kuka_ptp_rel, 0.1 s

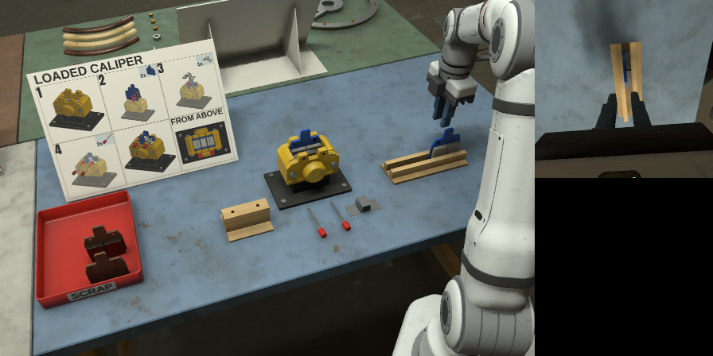R joints 71 21 99 0 59 -116, 226 -490 954, 0 0 -100, -70 72 0, 20. Torso joints 405. Base. Camera 162 482 1661, 34 -63 -70, -90 -44 -4

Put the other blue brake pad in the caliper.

PTP_REL {A1 0.65, A2 0.29, A3 -0.26, A4 -0.01, A5 -0.03, A6 -0.65}
